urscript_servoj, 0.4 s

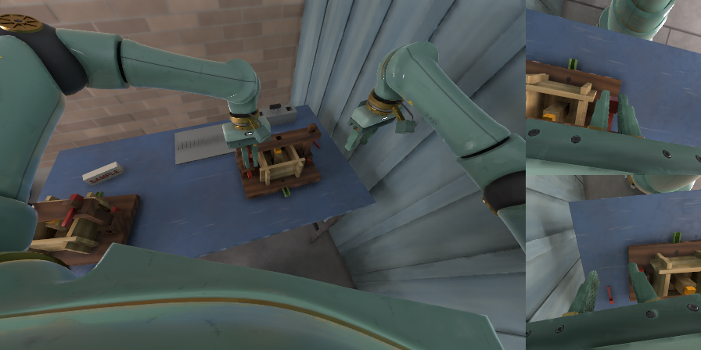R joints 69 31 -56 87 119 -138 64, 522 -200 232, 0 0 -100, -57 82 0, 45. L joints 102 29 -110 99 133 -86 116, 415 97 209, -22 -10 -97, -43 90 0, 13. Torso joints 389. Base. Camera 119 12 613, 54 9 -84, 17 -99 0
servoj([1.2103, 0.5431, -0.9777, 1.5256, 2.0696, -2.4002, 1.1128]) # right
rq_move(152) # right
servoj([1.7720, 0.4977, -1.9114, 1.7335, 2.3285, -1.5037, 2.0173]) # left
rq_move(225) # left
set_torso([0.389])
set_base([0.000, 0.000, 0.0000])

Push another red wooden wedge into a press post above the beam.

servoj([1.7631, 0.4991, -1.9134, 1.7335, 2.3140, -1.4946, 2.0132]) # left
rq_move(255) # left
